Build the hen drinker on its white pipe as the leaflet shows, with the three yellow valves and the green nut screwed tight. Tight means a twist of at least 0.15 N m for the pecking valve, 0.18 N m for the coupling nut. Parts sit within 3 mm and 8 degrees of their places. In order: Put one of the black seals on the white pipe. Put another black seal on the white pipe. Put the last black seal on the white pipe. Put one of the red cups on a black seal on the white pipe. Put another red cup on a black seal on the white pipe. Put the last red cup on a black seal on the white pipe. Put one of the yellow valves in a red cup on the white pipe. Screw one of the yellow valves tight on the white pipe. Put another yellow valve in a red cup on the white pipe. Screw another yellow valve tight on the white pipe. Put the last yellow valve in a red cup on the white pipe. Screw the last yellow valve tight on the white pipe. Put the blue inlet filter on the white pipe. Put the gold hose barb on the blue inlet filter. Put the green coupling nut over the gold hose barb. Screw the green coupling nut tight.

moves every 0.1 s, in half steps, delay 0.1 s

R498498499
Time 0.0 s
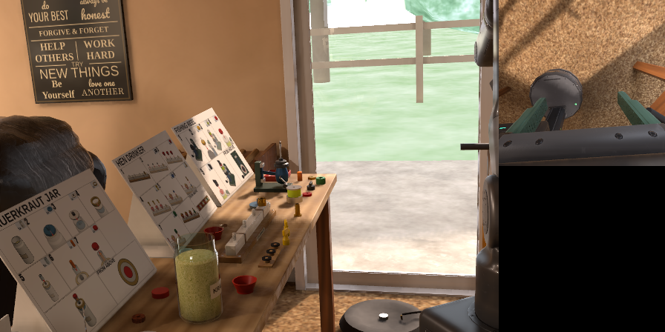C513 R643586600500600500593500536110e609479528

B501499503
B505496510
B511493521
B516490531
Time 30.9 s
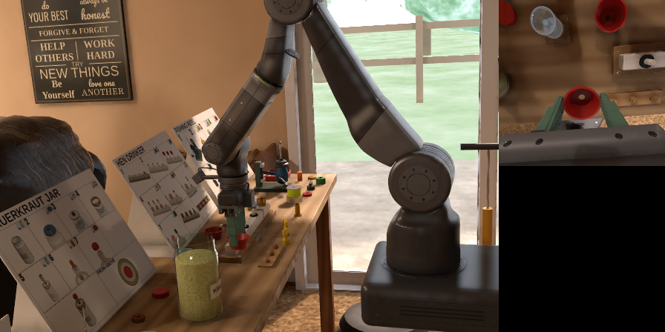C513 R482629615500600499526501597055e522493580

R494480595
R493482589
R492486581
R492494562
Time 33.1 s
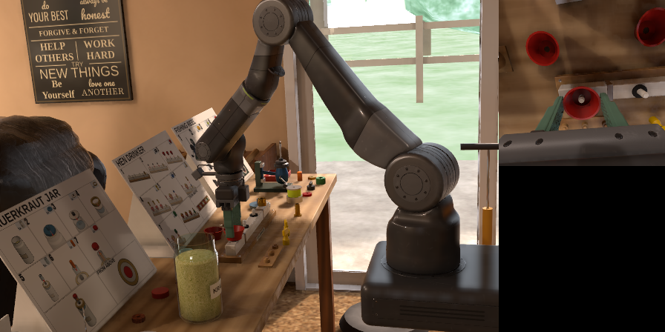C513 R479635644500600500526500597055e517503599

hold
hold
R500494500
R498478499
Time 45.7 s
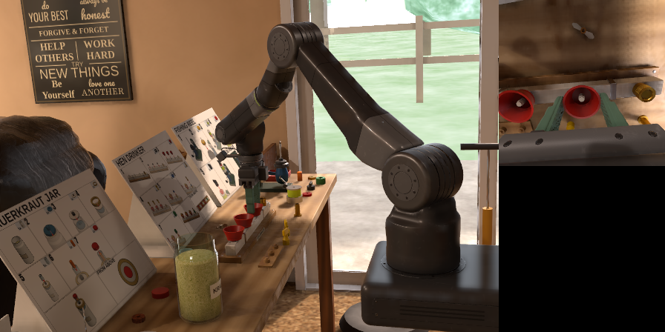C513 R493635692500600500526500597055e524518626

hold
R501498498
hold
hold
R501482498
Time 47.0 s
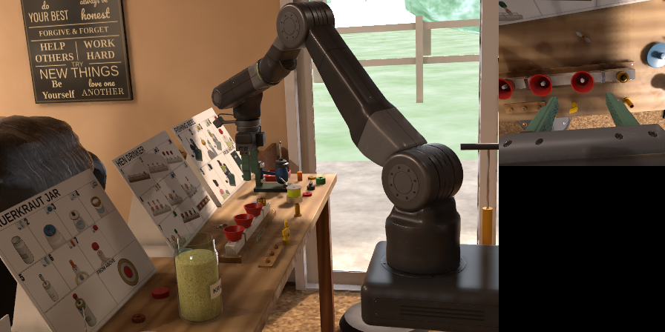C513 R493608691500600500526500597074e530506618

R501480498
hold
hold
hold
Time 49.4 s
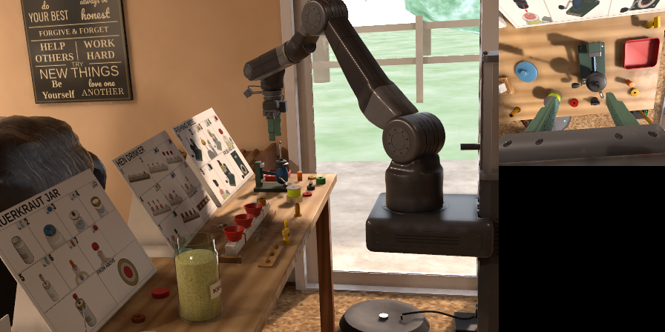C513 R515603792500600500527500596074e552504713

B507441499
B507445499
B506450499
B505455499
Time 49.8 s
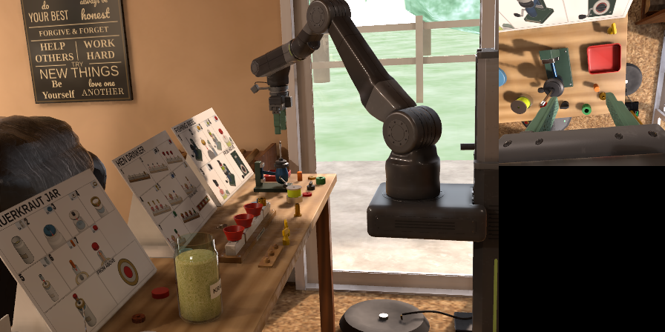C513 R521603818500600500528500596074e558504739

B504461499
B504468500
B503475500
B502482499
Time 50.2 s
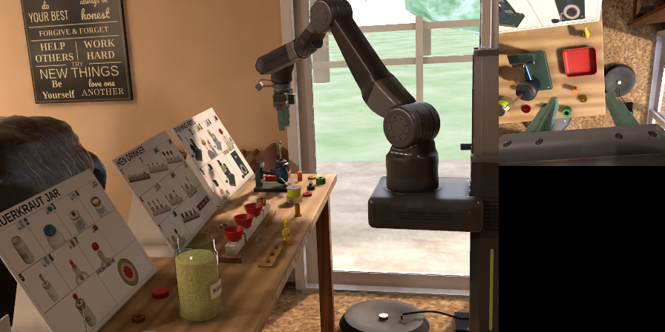C513 R524603834500600500528500596074e562504757

R502498497 B501489499
hold
hold
R498500499500500500460
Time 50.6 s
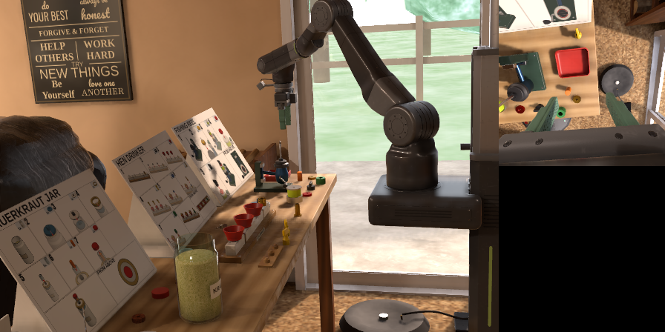C513 R526603838500600500528500596074e563504762

R482518506500496500460
R462538513500492500460
R445552515500490500462
R436560516500488500500
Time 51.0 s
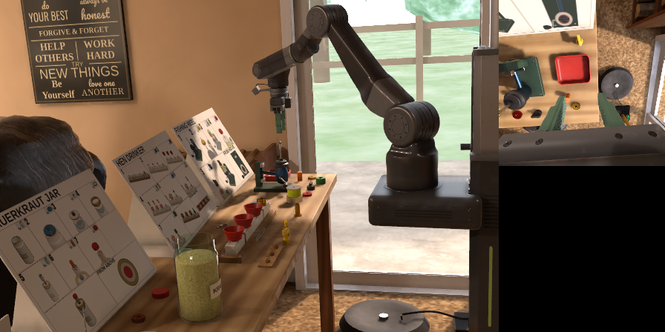C513 R520609840500600499524501597038e559509765

R431566517502486501500
R431566517502488501500
R439558513502488501500
R450552512502490501500
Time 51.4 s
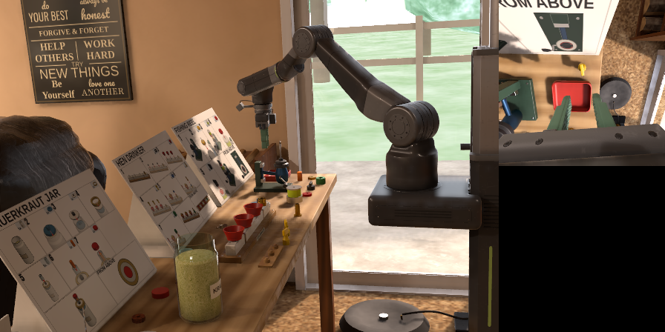C513 R504623844501600499515501599033e548524771

R468546505502494501500
R486540499500496500500
R497522498
hold
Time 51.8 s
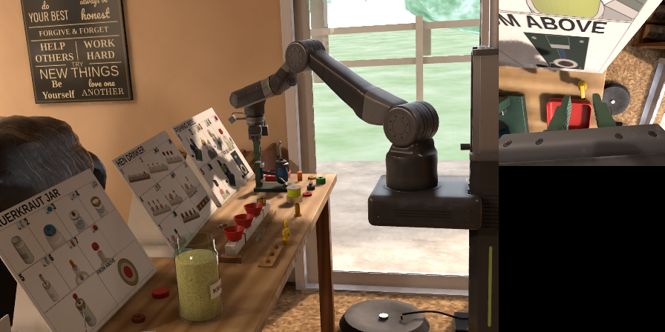C513 R498633845501600499510501599033e543535774

R501498498
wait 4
R503498500
hold
hold
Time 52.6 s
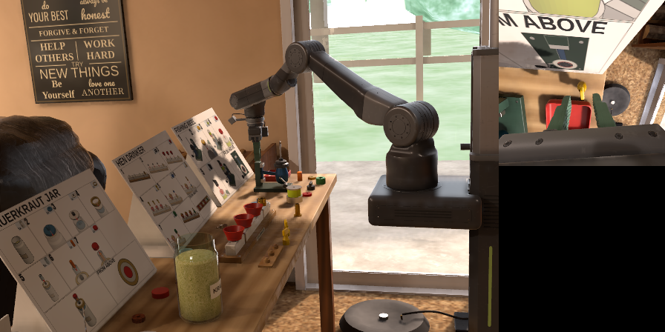C513 R498634846500600500510500599033e542535774

hold
R501516496502498501500
R501536496502496501500
R500538497
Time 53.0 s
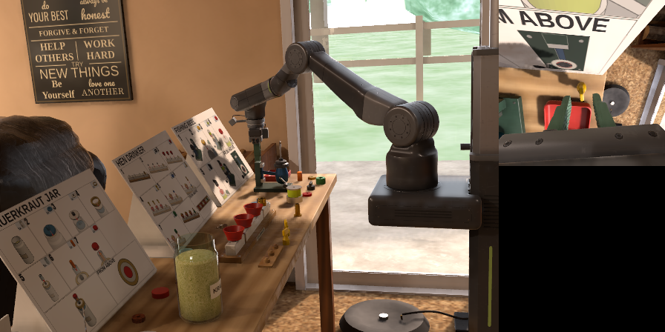C513 R498636846500600500509500600033e542536774

R498530499500498500500
R501514498
R502504497
hold
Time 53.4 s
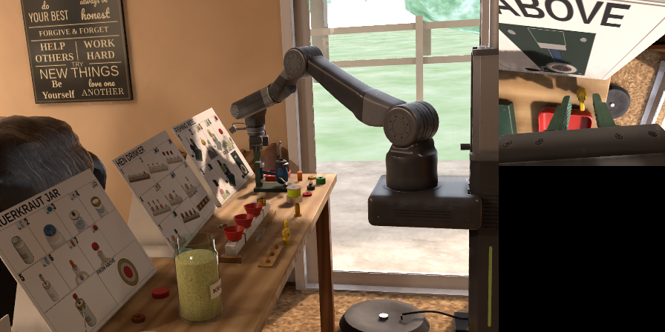C513 R498642846500600500508500600033e541540776

R501496498500500500467
hold
R501498498
hold
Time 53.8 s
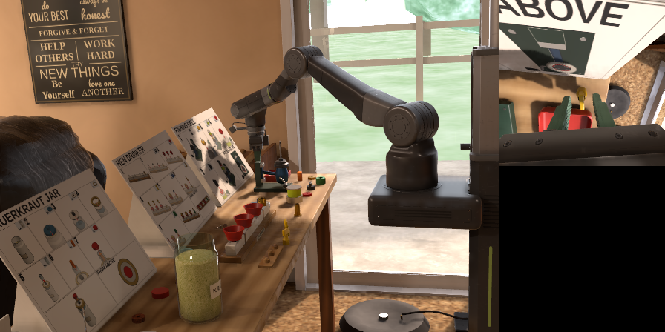C513 R498642846500600500508500600033e541540776

hold
hold
hold
hold
hold
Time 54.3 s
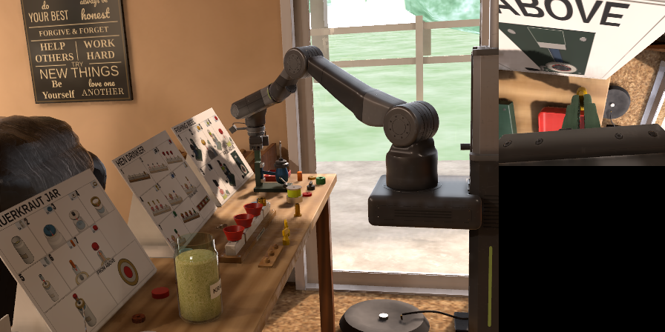C513 R498642846500600500508500600006e541540776

hold
R499464492500490500500
R494428482500480500500
R487418459500474500500
R480428438500470500500
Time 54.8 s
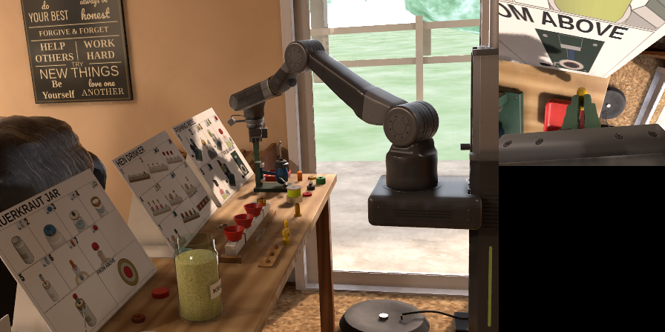C513 R497632843500600500498500600006e542535773

R474436421500468500500
R472444409500468500500
R474454403500468500500
R477460400500468500500
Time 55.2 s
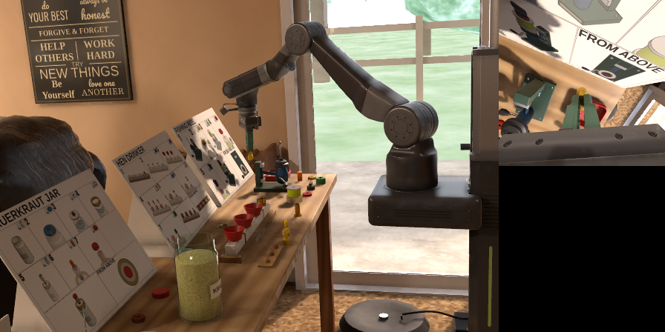C513 R491619825500600500473500596006e542520761

R482466397498468499500
R486472395498468499500
R493480393500468500500
R497486391500468500500
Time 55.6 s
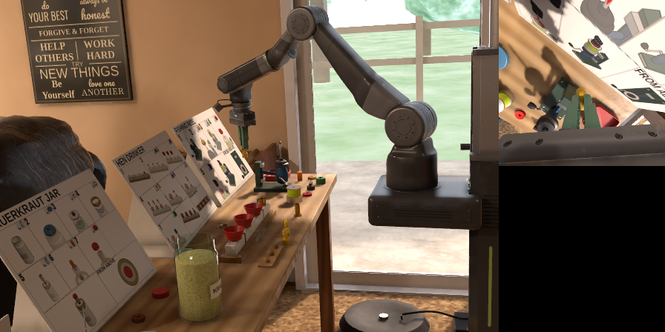C513 R487613803500600500450500587006e543509747

R501490392500468500500
R502496394500468500500
R506500395498470499500
R509504395498470499500
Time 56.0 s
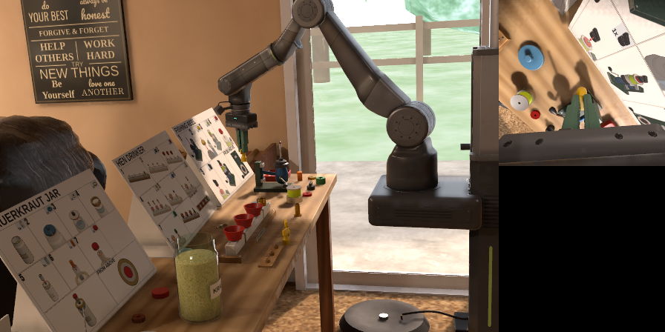C513 R487612779500600501430500572006e546500734

R512504395499468502500
R511502392499468502500
R510502391498468499500
R509502392498468499500
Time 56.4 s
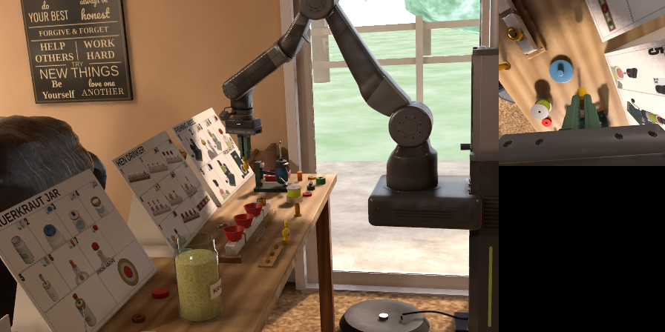C513 R489613755500600500415500553006e549494722

R510502393500468500500
R511504392500468500500
R511504392499468502500
R507506394497468500500
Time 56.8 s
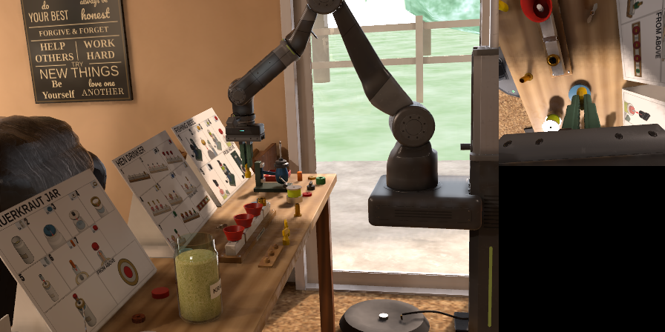C513 R490614731500600501405500530006e552490710

R509504395498468499500
R509504395500468500500
R511504396499470502500
R510506403497470500500
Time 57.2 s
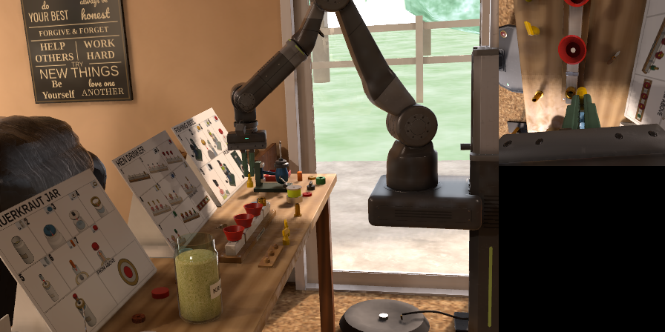C513 R492615707500600501400500506006e554489698

R509510423498476499500
R508516445500482500500
R505524468499488502500
R504528485498494499500
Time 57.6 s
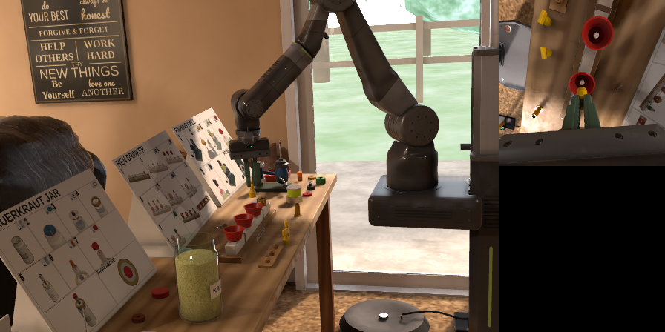C513 R493618692500600501401500489006e554489690

R502518497
hold
R503498502499500502500
hold
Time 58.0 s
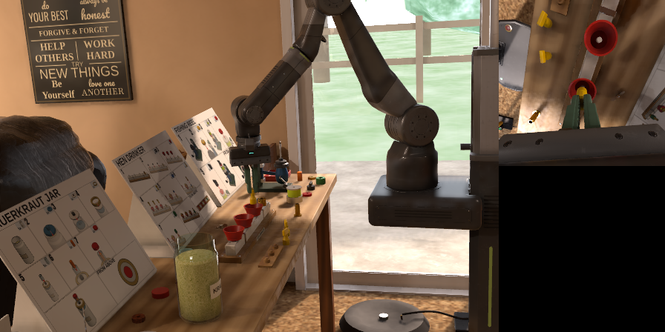C513 R493622691501600500401501487006e551491689

hold
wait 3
R502500504
hold
R502498501
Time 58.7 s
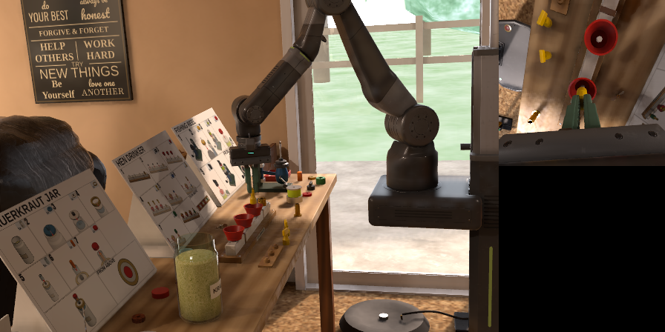C513 R493622691500600500401500487006e552491689

hold
hold
R502512501
R500528503
R500532503
